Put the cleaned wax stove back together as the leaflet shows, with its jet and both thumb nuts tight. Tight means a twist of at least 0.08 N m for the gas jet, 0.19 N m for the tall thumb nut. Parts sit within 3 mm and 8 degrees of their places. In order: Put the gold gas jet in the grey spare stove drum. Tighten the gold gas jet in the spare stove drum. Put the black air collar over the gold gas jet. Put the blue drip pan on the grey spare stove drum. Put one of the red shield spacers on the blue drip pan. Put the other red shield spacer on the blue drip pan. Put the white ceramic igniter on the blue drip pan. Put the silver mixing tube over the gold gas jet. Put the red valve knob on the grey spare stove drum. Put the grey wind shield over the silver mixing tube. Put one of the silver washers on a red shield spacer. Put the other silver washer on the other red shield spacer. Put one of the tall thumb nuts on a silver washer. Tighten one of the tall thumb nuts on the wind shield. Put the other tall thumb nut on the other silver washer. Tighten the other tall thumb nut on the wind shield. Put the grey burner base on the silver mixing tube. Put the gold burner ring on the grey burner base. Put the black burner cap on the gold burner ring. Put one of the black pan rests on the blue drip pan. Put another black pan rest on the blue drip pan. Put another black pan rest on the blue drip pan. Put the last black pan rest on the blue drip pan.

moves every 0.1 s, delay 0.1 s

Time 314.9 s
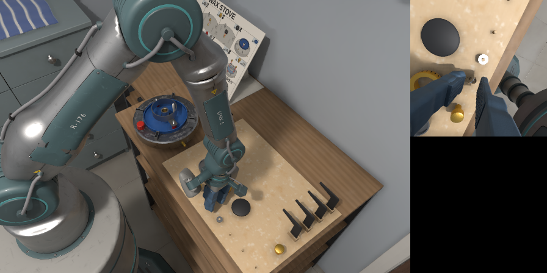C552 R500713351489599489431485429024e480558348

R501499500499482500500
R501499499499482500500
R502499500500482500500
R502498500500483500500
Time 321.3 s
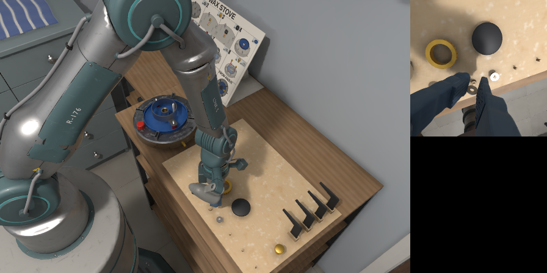C552 R503709353500599485497485401016e475555350

R494493509500516499500
R493492509500516499500
R492492508500516500500
R492492509500516500500
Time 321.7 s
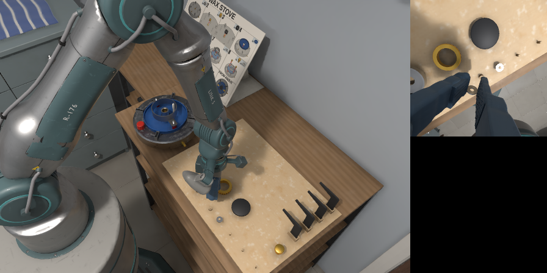C552 R501706357498599485474485405016e472553352

R493492509501516500500
R494492509501516500500
R494492509500516500500
R493493510500516500500
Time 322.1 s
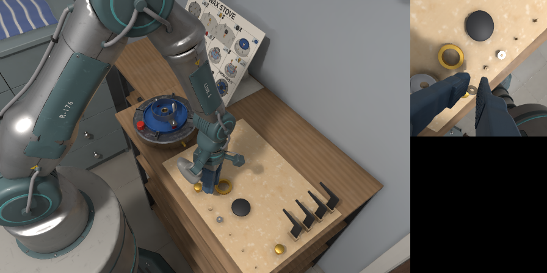C552 R499703361495599487451486414016e470551353

R493492510501516500500
R494492509501516500500
R493492509501516500500
R493492509501517501500
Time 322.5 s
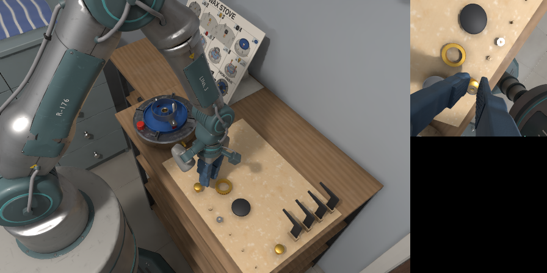C552 R496700365492599489432486428016e467550353

R493492509501517501500
R493492510501516501500
R493492510501516501500
R494492510501517502500
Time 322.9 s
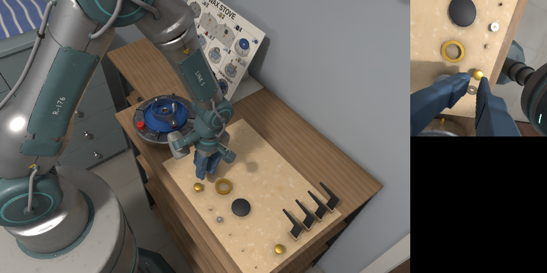C552 R493697369488599493416486447016e464548353

R494492509501517502500
R493492509501517502500
R493492509500517502500
R493492509500517503500
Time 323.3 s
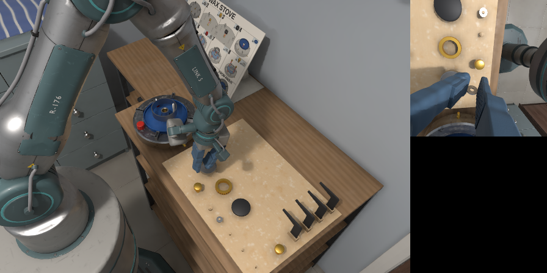C552 R491694374484599497406484471016e463547353

R493492509501516503500
R493492509501516503500
R493493510501517503500
R494494510501517504500
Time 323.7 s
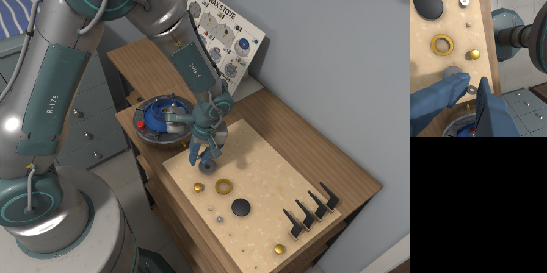C552 R488691378479598502402480495016e461545352

R494495510500516505500
R494497510500516505500
R494498509500515506500
R495499509500515506500
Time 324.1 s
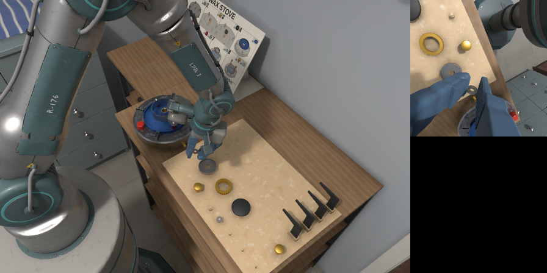C552 R486690382473596508406472518016e462546353

R496500510500515507500
R495500510500515507500
R495500509500515507500
R495500508500515506500
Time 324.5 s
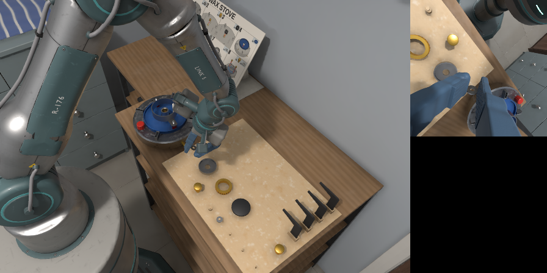C552 R484691386466593514416463539016e465548353

R497499505500509504500
R498498502
hold
hold
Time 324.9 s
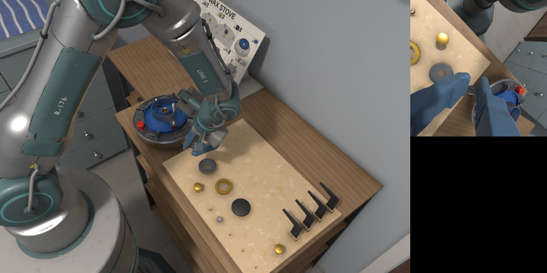C552 R484691388463592517421460546016e466549354

R497499504500506503500
R496499509499513507500
R495499510499515508500
R495499510499515508500
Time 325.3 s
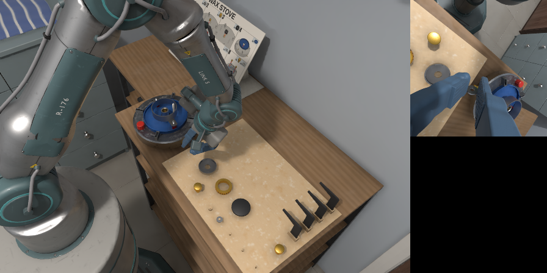C552 R483691391459589521432455557016e468551354

R495499510499515509500
R495499510499515509500
R495499510499514509500
R495499510499514509500
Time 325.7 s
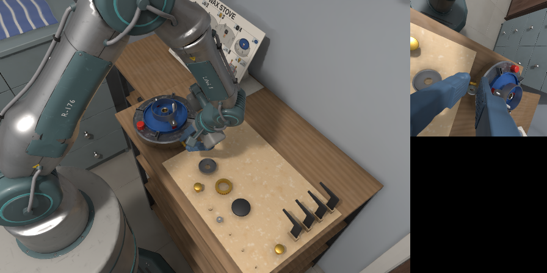C552 R481691395453583529452448571016e471553355

R495499510499514510500
R495499510499514510500
R495498511499514510500
R495498511499514510500
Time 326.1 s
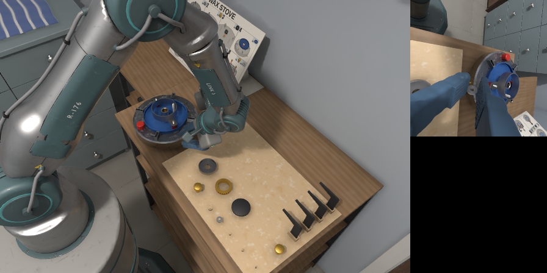C552 R479691400448577538476445580016e474556355

R495499510499514511500
R496499510498513511500
R496498510498513511500
R495498510498513511500
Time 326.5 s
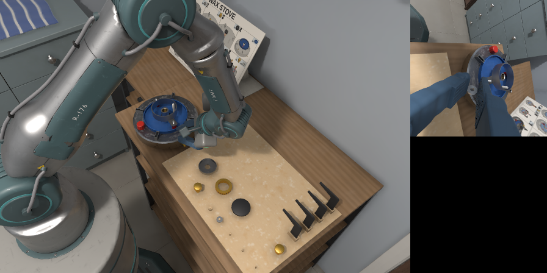C552 R478690405445569546502446584016e478560356

R495499509499513511500
R496499509499512511500
R496499509498512512500
R496499510498512512500
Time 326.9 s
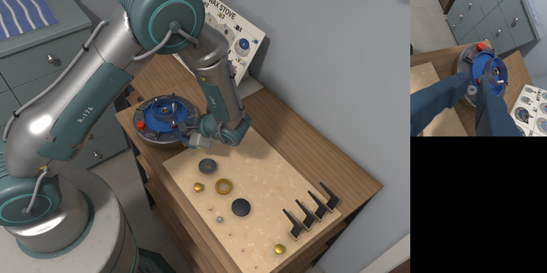C552 R476690409443561555527451583016e481563357

R496499510498512512500
R496499510498511512500
R496499510498511512500
R496499510498511512500
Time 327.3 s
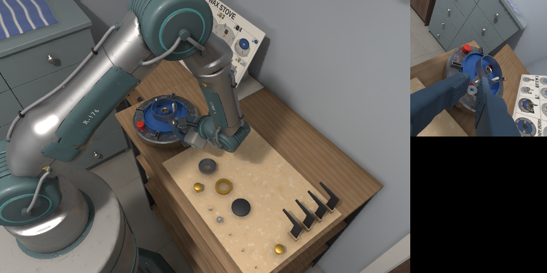C552 R475691413443552563549461578016e484567358

R496498510498511513500
R496498509498511513500
R496499510498511513500
R496499510498510513500
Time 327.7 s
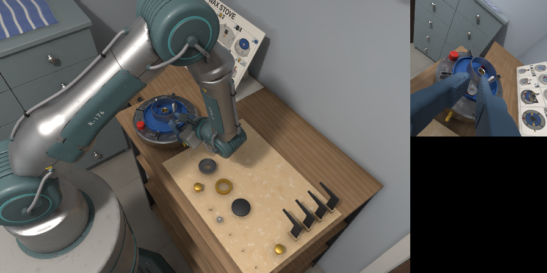C552 R474690418444544570568475569016e486571360

R496499510498510513500
R496498510499509512500
R496499509499508511500
R496502508498508511500
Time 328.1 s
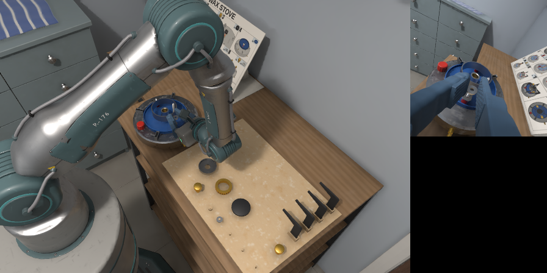C552 R473690422447536577580491560016e488575362

R496505507499506509500
R495507506499504506500
R496510505
R497512504
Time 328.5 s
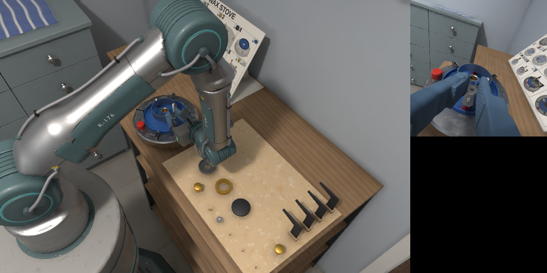C552 R471694425448532580584500554016e489580365

R498512503
R498509502500501500500
R498506501
R498503501
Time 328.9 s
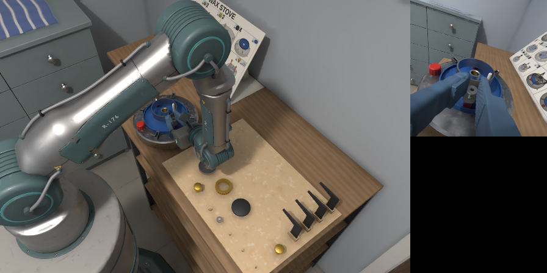C552 R471698426449532580584500554016e491584367

hold
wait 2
R498500500
hold
R498500500
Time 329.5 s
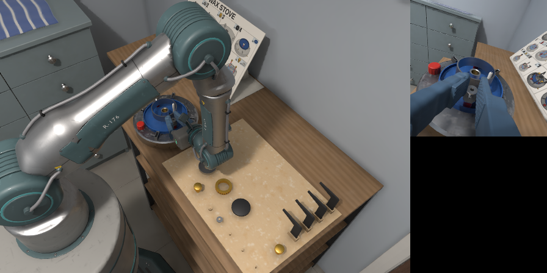C552 R470699426449532580584500554016e491585367

R498501500
hold
R499501501
hold
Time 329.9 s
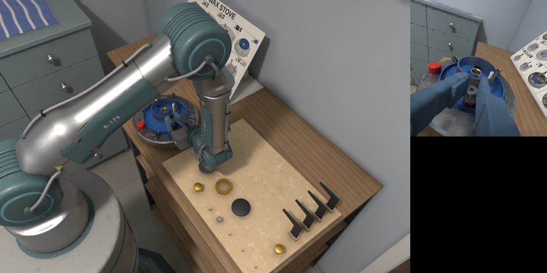C552 R470700427449532580584500554016e491585368

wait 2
R499499499
R500500499
hold
R500500500
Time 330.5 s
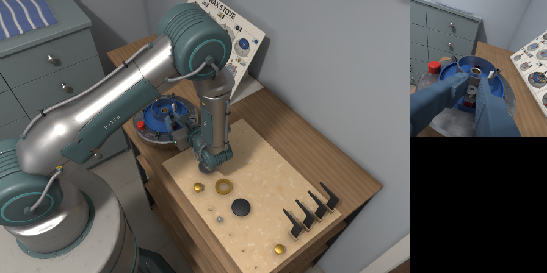C552 R470700427449532580584500554016e492586368

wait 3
R499499500
R499500500
hold
R499500500
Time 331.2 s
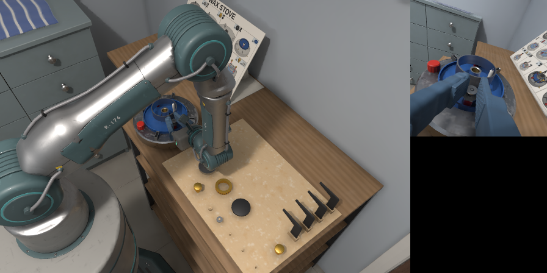C552 R470701427449532580584500554016e492586368

R500500499
hold
R499499500
hold
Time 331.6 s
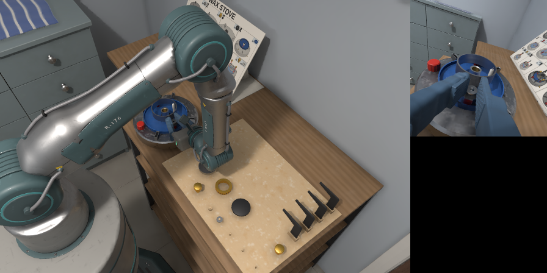C552 R471701427449532580584500554016e492587368

R499499500500500500506
hold
hold
hold
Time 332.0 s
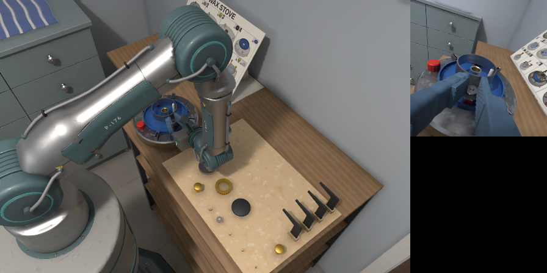C552 R471701427449532580584500554022e492587368

hold
hold
R499498500
hold
hold
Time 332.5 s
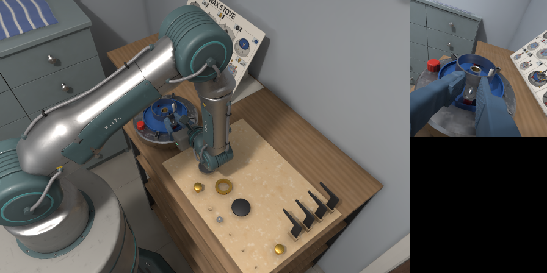C552 R471701427449532580584500554022e492586368

hold
R499497499
R500495499
R501492497
R501490496500499499500
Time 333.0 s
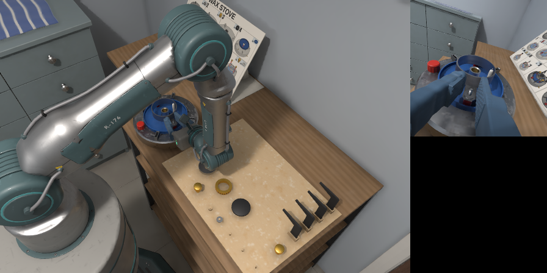C552 R471700427449532580584500554022e491585367

R502488494500499498500
R502489493500498497500
R501493494
R500497498
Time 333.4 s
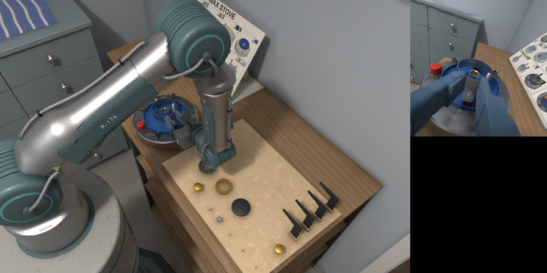C552 R472695424449533579583497555022e490580364

R499499500500500499500
hold
hold
R502496494501498496500
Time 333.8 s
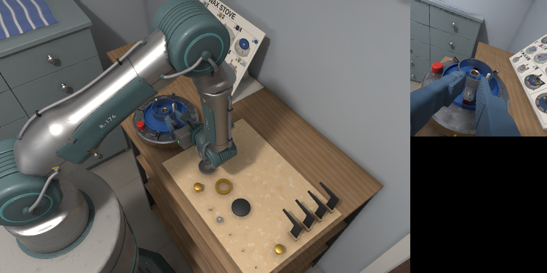C552 R472695424449534579583497555022e490580364

R504495488501495491500
R505495484501494488500
R505496483500493486500
R505497483500492486500
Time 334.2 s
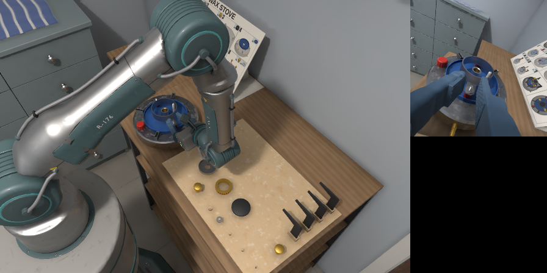C552 R474694419448540576578485561022e489575359

R505497483500491486500
R505498483500491486500
R505497483500491486500
R505498483500491486500
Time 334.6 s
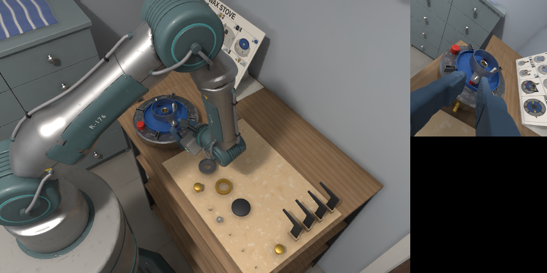C552 R477693411449550570565469570022e486569355

R506498483500491486500
R505498482500490486500
R504497482500490486500
R505498483500490486500
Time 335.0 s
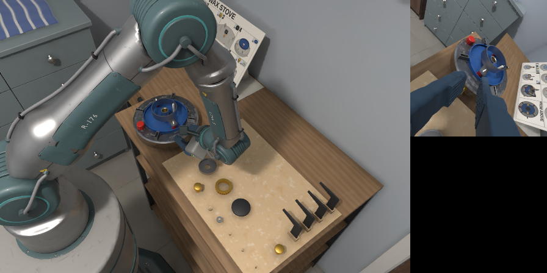C552 R480693404451560563546457578022e483563351

R505498484499489486500
R505497484499489486500
R505497483499489487500
R506497482499489487500
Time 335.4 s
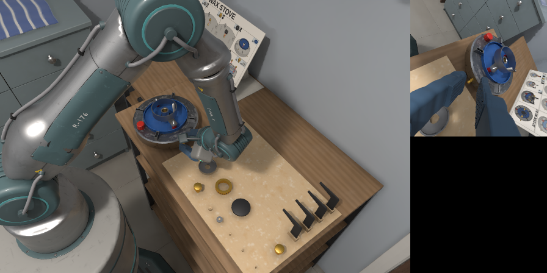C552 R483692396455570555524450583022e479557348

R506497483499489487500
R505498483499488487500
R505498483499488487500
R506498482498488488500
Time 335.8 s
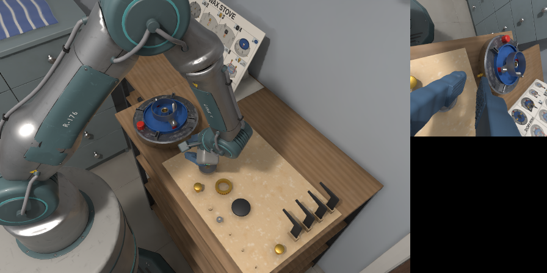C552 R486691389461579547499448585022e475553345

R506499482498488488500
R507502482498487489500
R507504481497487490500
R508506480497486490500
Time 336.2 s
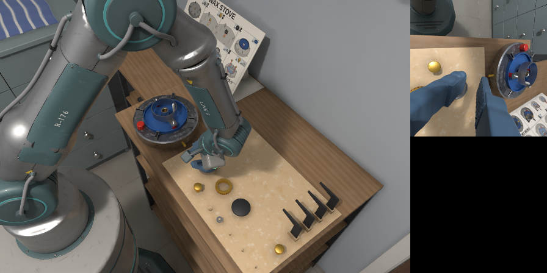C552 R489692381467586539474452584022e472550343

R507508479497486491500
R507509479496486491500
R508510479496485491500
R507509478496485492500
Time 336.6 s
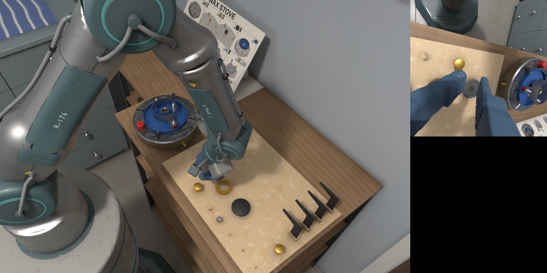C552 R493696372472592528451461578022e473550341

R508509478497485493500
R508509478497485493500
R509509478496485493500
R508509478496486493500
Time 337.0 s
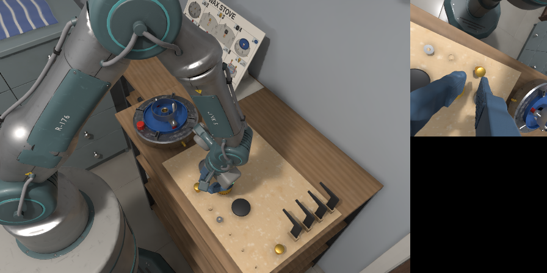C552 R497700362477595519431470566022e475552340

R507509479497486493500
R507509479497485494500
R508509479497485495500
R507510481497486495500
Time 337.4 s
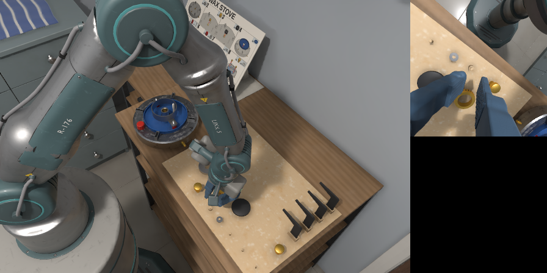C552 R501705353482598510416479550022e478554338

R506511484498488495500
R504512487498491497500
R503513491499494498500
R501514495
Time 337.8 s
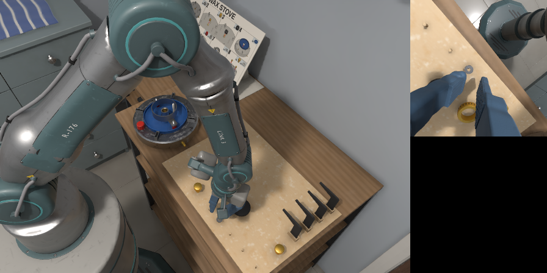C552 R504710346486599505408485536022e482557337

R500512497499499499500
R499508499
R498505500
hold
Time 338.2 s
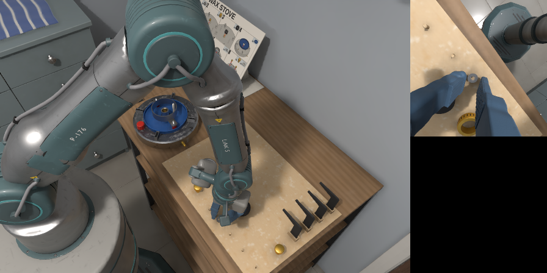C552 R505715345487599504407486534022e485561337

hold
hold
R499500500
R499502500
R499505501
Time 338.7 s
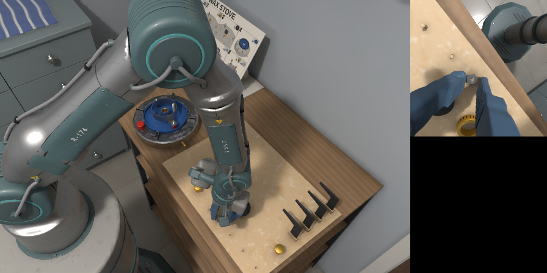C552 R505716345487599504407486534022e486561337

R499506501501500500500
R499506501
R499504500
R498502500
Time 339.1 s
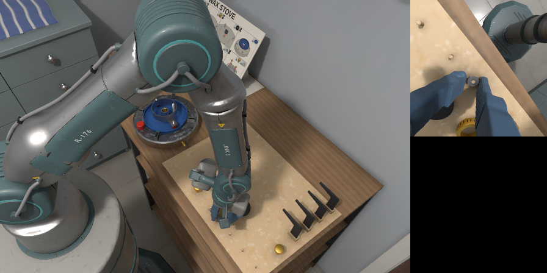C552 R505719346487599505407486534022e488564337

R498501499
hold
hold
hold
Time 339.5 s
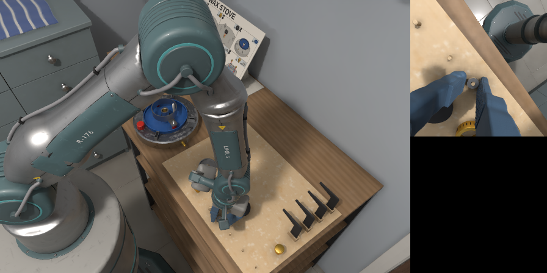C552 R504720345487599505407486534022e488564337

hold
R500498500
hold
R500499499
R500499499
hold
